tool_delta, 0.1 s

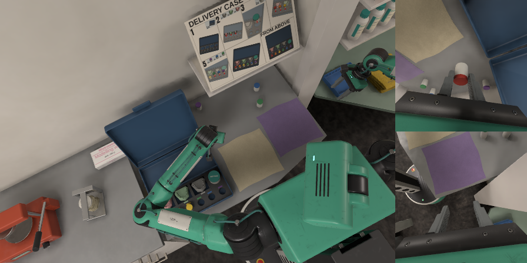R 464 1175 634, -41 91 -12, -27 0 96, 52. L -87 1225 475, 10 92 38, -97 0 26, 29. Base. Camera 1365, -13 92 37, 99 14 0

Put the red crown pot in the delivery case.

R501500500500500500500 L512512495500501501495 B500500500
